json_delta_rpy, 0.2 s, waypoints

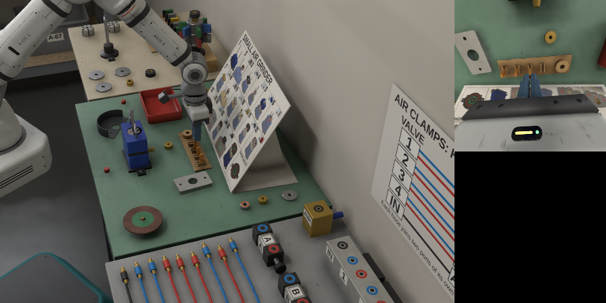R 481 -360 64, 1 0 -100, 49 87 0, 3. Base. Camera -528 -1378 1128, 59 52 -62, 67 -74 1

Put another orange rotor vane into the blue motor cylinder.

{"arm": {"position": {"x": -4.8, "y": 3.9, "z": 40.8}, "rotation": {"roll": 0.3, "pitch": 0.3, "yaw": -0.2}, "grip": 0.00}, "base": {"forward": 0.6, "left": 0.0, "turn_left": 0.0}}
